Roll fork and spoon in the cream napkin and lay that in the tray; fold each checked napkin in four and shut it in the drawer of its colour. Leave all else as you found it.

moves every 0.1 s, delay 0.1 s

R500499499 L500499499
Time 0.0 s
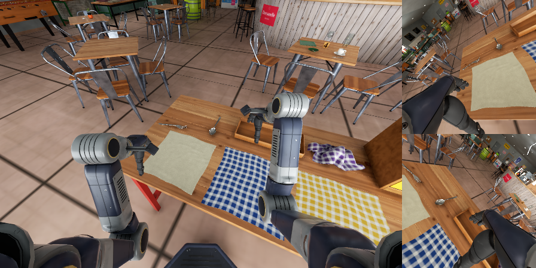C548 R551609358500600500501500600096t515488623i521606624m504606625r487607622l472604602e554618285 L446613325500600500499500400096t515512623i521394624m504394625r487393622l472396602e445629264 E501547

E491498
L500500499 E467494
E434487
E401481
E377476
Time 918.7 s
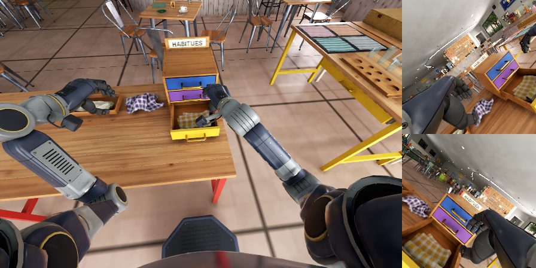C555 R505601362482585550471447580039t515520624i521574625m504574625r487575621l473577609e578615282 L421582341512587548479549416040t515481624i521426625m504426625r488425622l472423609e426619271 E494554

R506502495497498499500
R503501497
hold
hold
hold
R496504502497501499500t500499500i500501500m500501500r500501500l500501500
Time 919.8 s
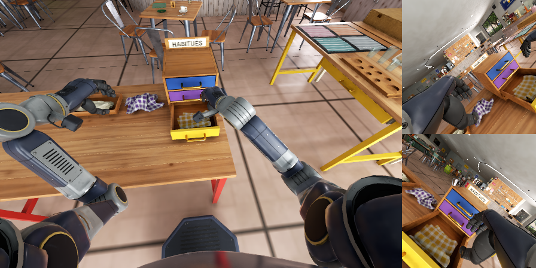C555 R501607363487593536472462588043t515518624i521576625m504576625r487576621l473578609e574610292 L421582341512587548479549416040t515481624i521426625m504426625r488425622l472423609e426619271 E494554

R484515509489505497500m500501500e484485525
R484515509489505497500i500502500m500501500r500501500l500502500e481486523
R484515508490505497500e480488519
R485516508490505498500t500498500m500501500r500502500l500502500e481489516
R487516507492504498500i500501500m500501500
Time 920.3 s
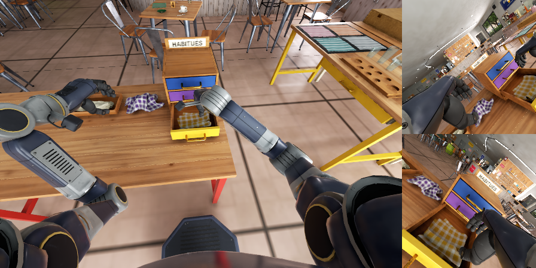C555 R493616368496598517479482596046t515516624i521578625m504577625r487578621l473580609e564603303 L421582341512587548479549416040t515481624i521426625m504426625r488425622l472423609e426619271 E494554

R489516507493504498500i500501500m500502500r500502500
R492515505495503499500i500501500
R494515503497501500500i500501500l500501500
R496516502499500500500
R498517502
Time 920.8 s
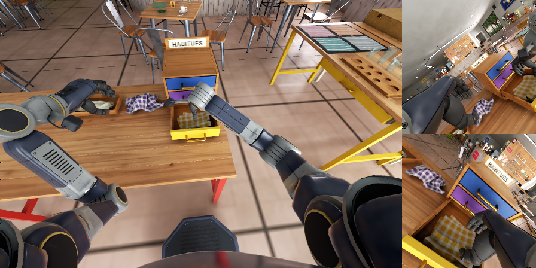C555 R488625371499600507484493598049t514515624i521579625m504579625r487580621l473582609e558603305 L421582341512587548479549416040t515481624i521426625m504426625r488425622l472423609e427620271 E494554

R499518501
R498518500t501499500i500501500r500501500
R498517500
R499516500m500501500l500501500
R500513500
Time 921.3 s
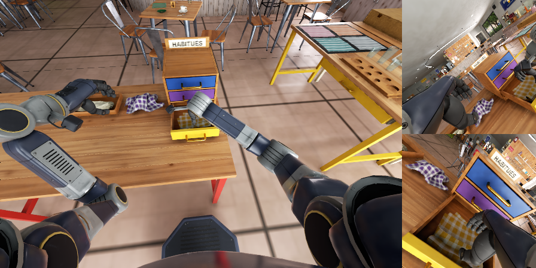C555 R486635372499600507484493598050t515514624i521580625m504580625r487581621l473582609e557606303 L421582341512587548479549416040t515481624i521426625m504426625r488425622l472423609e427620271 E494554

R500509499
R500505499
hold
hold
hold
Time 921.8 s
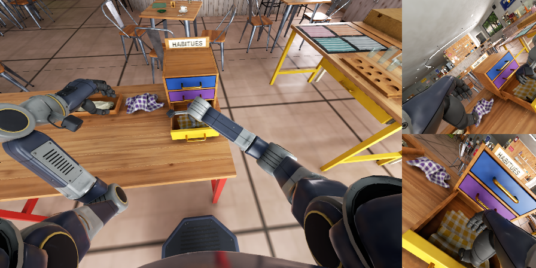C555 R486639372499600507484493598051t515514624i521580625m504580625r487581621l473583609e557607302 L421582341512587548479549416040t515481624i521426625m504426625r488425622l472423609e426620271 E494554

hold
hold
R501499500
hold
hold
R501499499
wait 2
R501503498e501498502
R501507498
R501510498
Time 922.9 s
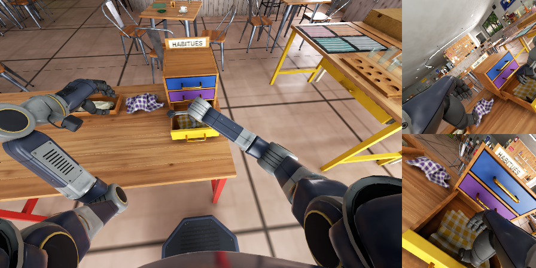C555 R486640372499600507484493598051t515514624i521580625m504580625r487581621l473583609e558607302 L421582341512587548479549416040t515481624i521426625m504426625r488425622l472423609e426620271 E494554

R501512498
R500511498
R500511497
R501509497t500498500
R501506498t499497501
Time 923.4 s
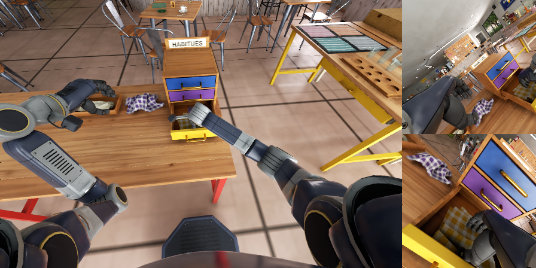C555 R486646371499600507484493598050t515515624i521580625m504580625r487581621l473583609e558609300 L421582341512587548479549416040t515481624i521426625m504426625r488425622l472423609e427620271 E494554

hold
R500501498t499497501
Rt500503500i500496500m500496500r500496500l500496500
Rt501505499i500498500m500499500r500494500l500494500
Rt501515498i500493500m500497500
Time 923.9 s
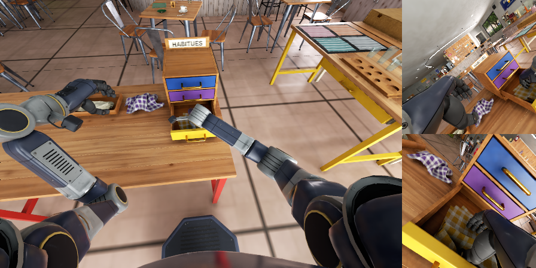C555 R486647371499600507484493598047t515516625i521578625m504578625r487578621l473580609e558609299 L421582341512587548479549416040t515481624i521426625m504426625r488425622l472423609e426620271 E494554

Rt502525495i500488499m500494499r500495500l499496500
Ri500488498m500493499r500496500l499496500
Rt502520494i499487497m500490498r500494500l500494500 L501499499
Rt499490503i500500501m500497501l500494500
Rm500497501r500496500
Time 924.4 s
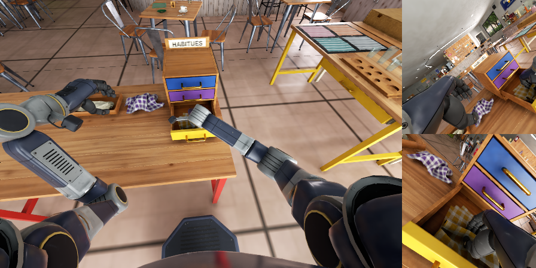C555 R486647371499600507484493598009t517541620i521563623m504569624r487570621l473572609e558609299 L421582341512587548479549416040t515481624i521426625m504426625r488425622l472423609e426619271 E494554

Rt499490504m500502501r500496500l500496500
Rt501510497i500495499m500498499r500496500l500497500
Rt500500501i500498500m500497500l500497500
Rt499498501i500497500r500497500l500497500
Rm500497501
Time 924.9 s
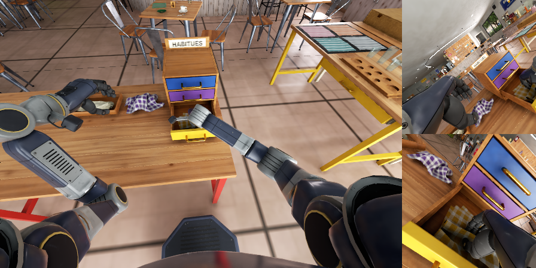C555 R486647371499600507484493598018t516532624i521564625m504567625r487565621l473567609e558609299 L421582341512587548479549416040t515481624i521426625m504426625r488425622l472423609e426619271 E494554

Rt500499500i500501500m500501500r500497500l500497500
Rt501512497i500495499m500498499r500497500l500497500
Rt500500501i500499500m500497500r500501500l500501500
Rt500504499i500498500m500498500r500498500l500498500
Rt501509497i500495499m500496500r500497500l500497500
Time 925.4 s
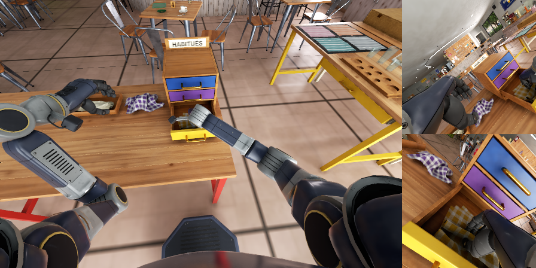C555 R486647371499600507484493598013t515535624i521562625m504564625r487562621l473565609e558609299 L421582341512587548479549416040t515481624i521426625m504426625r488425622l472423609e426619271 E494554

Rt502519493i499490497m500494498l500496500
Rt502523490i499487495m501493497
Rt502519491i499489496m501494498r500498500l500498500
Ri500488495
Rr500498500l500498500
Rt503519491i500486495m500494498r500498500
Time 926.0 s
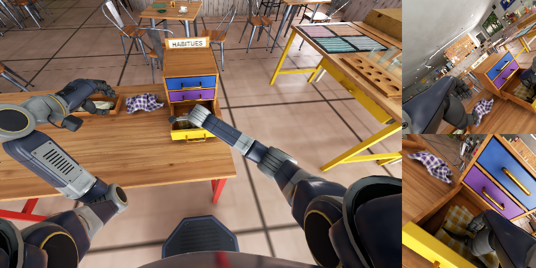C555 R486647371499600507484493598000t516544621i521559624m505559624r487558622l473559609e558609299 L421582341512587548479549416040t515481624i521426625m504426625r488425622l472423609e426619271 E494554

Rl500498500
hold
Rt502520490i499485494m500494498r500499500
Rr500499500l500499500
hold
Ri498484494r500499500
hold
Rm500494497
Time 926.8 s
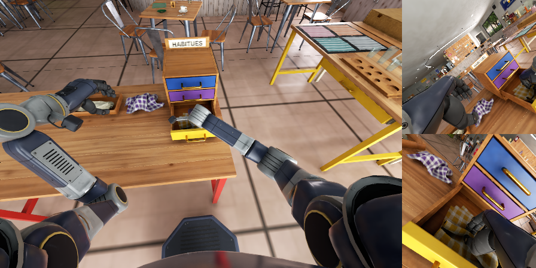C555 R486647371499600507484493598000t516544621i521559625m504558624r487555622l473557609e558609299 L421582341512587548479549416040t515481624i521426625m504426625r488425622l472423609e426619271 E494554

R501496499t503521490r500499500l500499500
R501491499m500494498
R500488499
R500486499i500483494m500493498
R501485500t503522489r500499500
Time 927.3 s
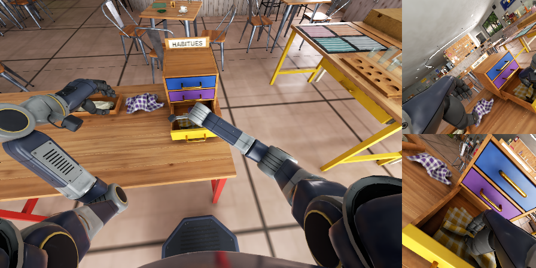C555 R486643371499600507484493598000t516544622i520559625m504558624r487554622l473556609e558608300 L421582341512587548479549416040t515481624i521426625m504426625r488425622l472423609e426619271 E494554

R501485500l500499500
R501486499i499482493m501493497r500498500
R500486499
R500488499
R500491499
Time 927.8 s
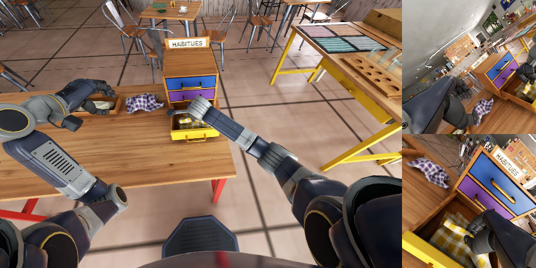C555 R486636371499600507484493598000t515544622i519559625m504557625r487553622l473555609e557606303 L421582341512587548479549416040t515481624i521426625m504426625r488425622l472423609e426619271 E494554

hold
R501498499
hold
hold
hold
hold
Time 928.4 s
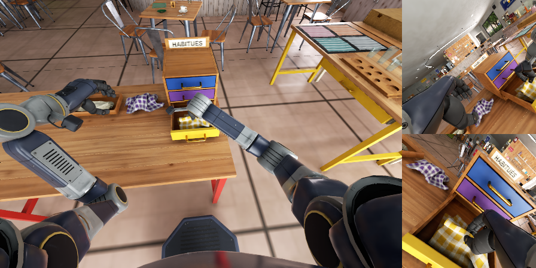C555 R486634371499600507484493598000t515544622i519559625m504557625r487553622l473555609e557606303 L421582341512587548479549416040t515481624i521426625m504426625r488425622l472423609e426619271 E494554

hold
R501495499e502496504
R501490498501500500500
R501486498
R500485498502500500500
